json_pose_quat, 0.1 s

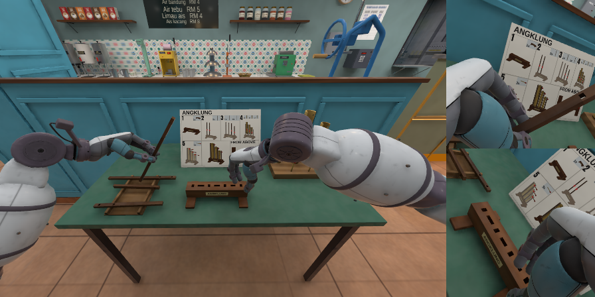R 629 -63 138, 0 0 -100, 82 57 -1, 32, tips 21 32 153, 30 84 154, 6 84 154. L 687 249 211, 2 -83 -55, -100 -4 3, 8, tips 21 -43 153, 29 -70 155, 5 -72 154. Base. Head 0 33. Camera 265 0 517, 84 0 -55, 0 -100 0
{"right": {"position": [0.629, -0.063, 0.138], "rotation": [0.001, -0.461, -0.887, 0.003], "gripper": 0.032, "thumb": [0.021, 0.032, 0.153], "index": [0.030, 0.084, 0.154], "middle": [0.006, 0.084, 0.154]}, "left": {"position": [0.687, 0.249, 0.211], "rotation": [0.338, 0.642, -0.603, 0.332], "gripper": 0.008, "thumb": [0.021, -0.043, 0.153], "index": [0.029, -0.070, 0.155], "middle": [0.005, -0.072, 0.154]}, "base": [0.000, 0.000, 0.000], "head": [0.001, 0.578]}

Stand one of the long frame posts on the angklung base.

{"right": {"thumb": [0.021, 0.031, 0.153]}, "left": {"position": [0.691, 0.215, 0.222], "rotation": [0.385, 0.616, -0.572, 0.380], "gripper": 0.000, "thumb": [0.025, -0.069, 0.143], "index": [0.029, -0.051, 0.147], "middle": [0.006, -0.064, 0.150]}}
